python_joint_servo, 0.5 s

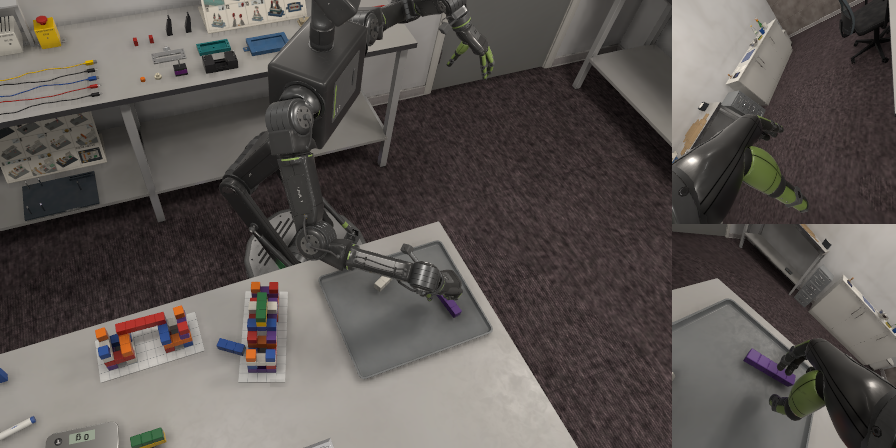R joints 33 32 -17 72 64 -74 -51, 547 -280 84, -1 0 -100, 60 80 -1, 37, tips 15 20 124, 24 72 126, 6 73 125, -10 40 66, -21 39 60. L joints 19 72 13 134 73 -98 38, 369 344 366, 0 0 -100, -100 0 0, 96, tips 15 12 123, 21 -106 124, 4 -106 125, -13 -107 122, -28 -104 102. Torso joints 446. Base. Camera 542 -1142 1469, -21 55 -81, 90 42 6
right.servo_j([0.573, 0.557, -0.300, 1.248, 1.121, -1.298, -0.882])
right.gripper.move(0.037)
right.move_thumb(0.015, 0.020, 0.124)
right.move_index(0.024, 0.072, 0.126)
right.move_middle(0.006, 0.073, 0.125)
right.move_ring(-0.010, 0.040, 0.066)
right.move_little(-0.021, 0.039, 0.060)
left.servo_j([0.336, 1.249, 0.221, 2.334, 1.277, -1.708, 0.658])
left.gripper.move(0.096)
left.move_thumb(0.015, 0.012, 0.123)
left.move_index(0.021, -0.106, 0.124)
left.move_middle(0.004, -0.106, 0.125)
left.move_ring(-0.013, -0.107, 0.122)
left.move_little(-0.028, -0.104, 0.102)
torso.move(0.446)
base.move(0.000, 0.000, 0.000)

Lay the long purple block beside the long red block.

right.servo_j([0.691, 0.435, -0.364, 1.018, 1.084, -1.225, -0.992])
right.gripper.move(0.038)
right.move_index(0.024, 0.073, 0.126)
right.move_ring(-0.010, 0.040, 0.065)
left.servo_j([0.332, 1.247, 0.228, 2.336, 1.279, -1.710, 0.658])
